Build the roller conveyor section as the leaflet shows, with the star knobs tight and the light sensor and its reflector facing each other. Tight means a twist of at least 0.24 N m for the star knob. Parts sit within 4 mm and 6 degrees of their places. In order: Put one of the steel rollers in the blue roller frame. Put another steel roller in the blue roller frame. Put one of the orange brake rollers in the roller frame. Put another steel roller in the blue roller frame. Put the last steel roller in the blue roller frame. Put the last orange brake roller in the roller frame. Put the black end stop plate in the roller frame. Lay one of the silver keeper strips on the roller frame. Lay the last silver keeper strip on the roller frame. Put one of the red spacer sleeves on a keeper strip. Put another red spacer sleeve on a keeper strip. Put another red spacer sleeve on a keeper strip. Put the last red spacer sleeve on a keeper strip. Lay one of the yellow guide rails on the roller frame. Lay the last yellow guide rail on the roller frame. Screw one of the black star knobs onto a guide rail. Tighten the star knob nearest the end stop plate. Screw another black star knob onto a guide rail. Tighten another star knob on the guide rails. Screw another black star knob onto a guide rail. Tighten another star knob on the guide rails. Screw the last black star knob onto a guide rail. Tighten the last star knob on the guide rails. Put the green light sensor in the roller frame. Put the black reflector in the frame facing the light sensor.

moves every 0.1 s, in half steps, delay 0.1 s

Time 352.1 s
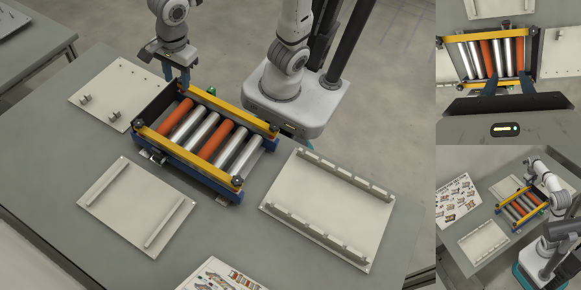C557 R476659401500600500416500555046e552584454

hold
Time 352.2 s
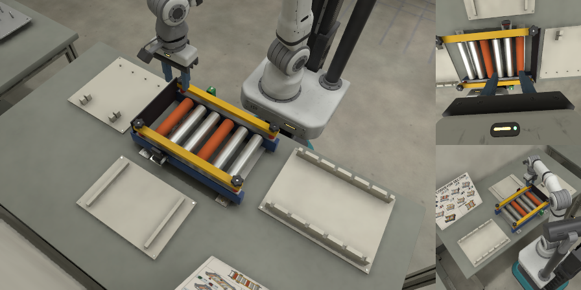C557 R476659401500600500416500555046e552584454

done
